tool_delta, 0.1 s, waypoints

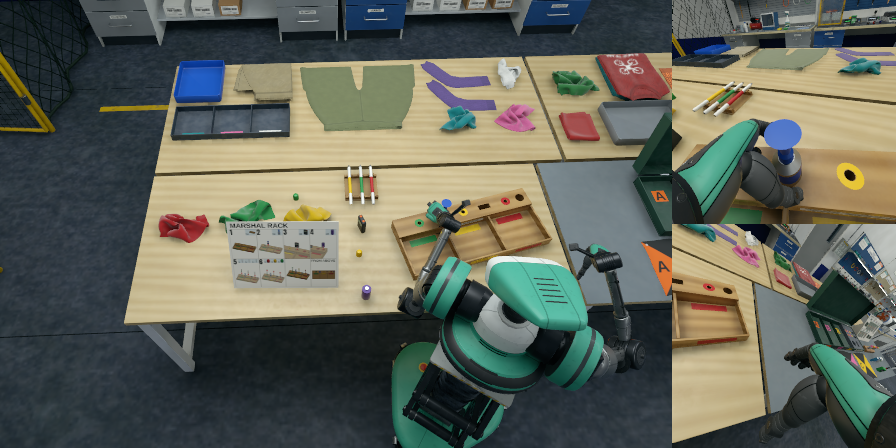R 886 1469 763, 0 100 0, 54 0 84, 96, tips 15 -12 123, 21 106 124, 4 106 125, -13 107 122, -28 104 102. L 455 1642 1093, 39 86 33, 63 1 -78, 68, tips 15 -5 124, 24 -88 125, 6 -88 125, -10 -40 66, -21 -39 59. Base. Camera 1725, 0 84 53, 100 0 0

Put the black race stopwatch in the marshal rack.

L500500500499499500501t500500500i500500500m500500500r500500500l500500499 B499500500
